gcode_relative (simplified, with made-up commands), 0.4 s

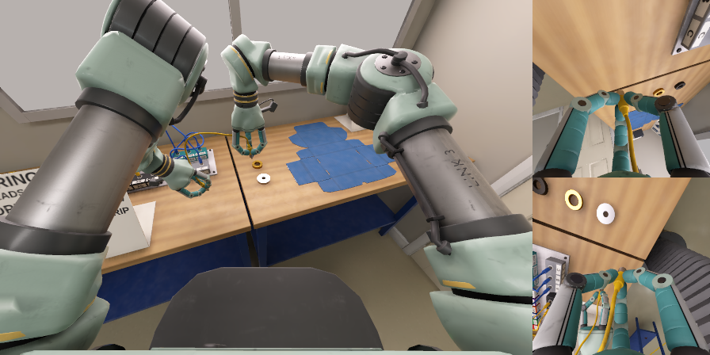R 550 52 236, 0 0 -100, -99 -16 0, 7, tips 0 -14 144, 9 5 142, -9 5 142. L 508 216 115, 31 -38 -87, 80 59 3, 7, tips 0 13 144, 9 -6 144, -9 -6 144. Base. Head 0 46. Camera 108 1 576, 69 0 -72, 0 -100 0

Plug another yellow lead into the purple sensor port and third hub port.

T1 G91 G1 X0.5 Y-0.1 Z0.8 A0.0 B0.1 C-1.0 S18.7
T1 M100 (thumb) -1.0 1.0 -1.0
T1 M100 (index) 1.2 0.7 0.0
T2 G91 G1 X4.3 Y1.7 Z3.5 A0.4 B0.1 C-0.5 S23.7
